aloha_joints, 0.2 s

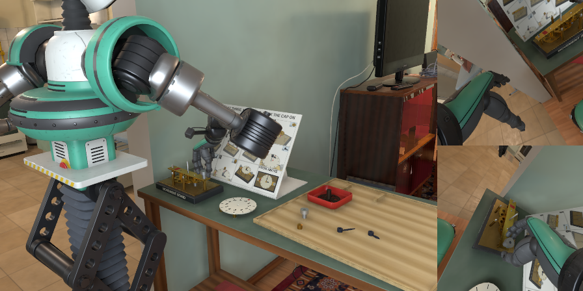R joints 49 32 -74 98 64 -52 -18, 402 21 917, 1 -3 -100, 24 97 -3, 35, tips 15 22 124, 23 72 125, 7 72 125, -10 40 63, -21 39 58. L joints -57 20 37 138 45 -53 -8, 229 381 941, 0 1 -100, -100 0 0, 96, tips 15 12 123, 21 -106 124, 4 -106 125, -13 -107 122, -28 -104 102. Torso joints 397. Base. Camera -470 -890 1390, 69 66 -29, 68 -73 -5
[-0.991, 0.355, 0.642, 2.417, 0.790, -0.933, -0.137, 1.00, 0.015, 0.012, 0.123, 0.021, -0.106, 0.124, 0.004, -0.106, 0.125, -0.013, -0.107, 0.122, -0.028, -0.104, 0.102, 0.848, 0.564, -1.291, 1.708, 1.119, -0.912, -0.320, 0.37, 0.015, 0.022, 0.124, 0.023, 0.072, 0.125, 0.007, 0.072, 0.125, -0.010, 0.040, 0.063, -0.021, 0.039, 0.058, 0.397, 0.000, 0.000, 0.000]

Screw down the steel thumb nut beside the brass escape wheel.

[-0.991, 0.356, 0.643, 2.416, 0.792, -0.933, -0.138, 1.00, 0.015, 0.012, 0.123, 0.021, -0.106, 0.124, 0.004, -0.106, 0.125, -0.013, -0.107, 0.122, -0.028, -0.104, 0.102, 0.925, 0.467, -1.293, 1.497, 1.499, -1.072, -0.963, 0.37, 0.015, 0.022, 0.124, 0.024, 0.073, 0.125, 0.007, 0.072, 0.125, -0.010, 0.040, 0.065, -0.021, 0.039, 0.059, 0.397, 0.000, 0.000, 0.000]
